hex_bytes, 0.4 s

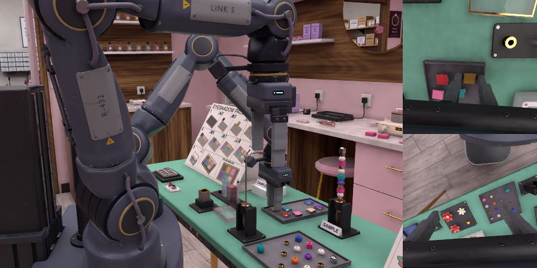R 111 158 640, 0 100 0, -12 0 99, 110. L 207 424 1059, 0 100 1, -36 -1 93, 28. Base. Camera 451, 0 19 98, 100 2 0

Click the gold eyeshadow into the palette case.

8008008008008008000007FD807822800800800DAA800800800
